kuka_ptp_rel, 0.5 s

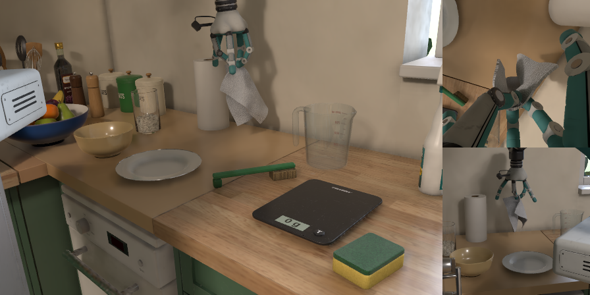R joints 35 60 46 -3 69 40, 661 -440 234, 3 -8 -100, 26 -96 8, 6, tips 0 0 143, 90 -29 145, 4 13 148, -15 11 140, -100 -33 140. Torso joints 863. Camera -507 -408 390, 95 1 -32, -1 -100 -5

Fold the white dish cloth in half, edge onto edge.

PTP_REL {A1 1.73, A2 4.62, A3 -9.35, A4 1.10, A5 3.17, A6 -22.77}
GRIP(21.5)
